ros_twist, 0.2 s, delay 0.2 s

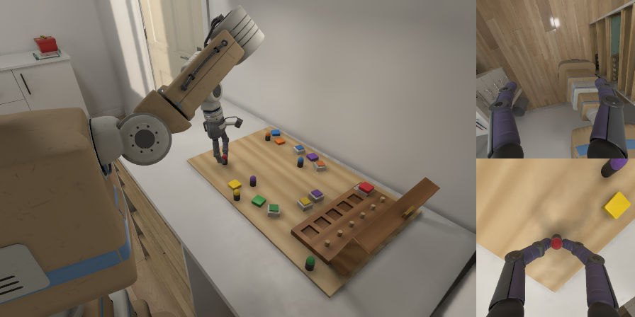R 273 -524 39, -11 -13 -99, -78 63 0, 14, tips 0 -14 145, 0 16 146. L 454 279 249, 0 0 -100, 0 -100 0, 126, tips 0 75 146, 0 -74 147. Base. Camera -452 -269 577, 75 -32 -58, -40 -92 -1

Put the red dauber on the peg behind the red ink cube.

right_twist: {linear: {x: -0.141, y: -0.133, z: 0.078}, angular: {x: 0.00, y: 0.00, z: 0.00}}
right_gripper: {position: 0.000}
right_thumb: {thumb_x: 0.000, thumb_y: 0.000, thumb_z: 0.000}
right_index: {index_x: 0.000, index_y: 0.000, index_z: 0.000}
left_twist: {linear: {x: -0.002, y: -0.001, z: 0.001}, angular: {x: 0.00, y: 0.00, z: 0.00}}
left_gripper: {position: 0.126}
left_thumb: {thumb_x: 0.000, thumb_y: 0.000, thumb_z: 0.000}
left_index: {index_x: 0.000, index_y: 0.000, index_z: 0.000}
cmd_vel: {linear: {x: 0.000, y: 0.000}, angular: {z: 0.00}}
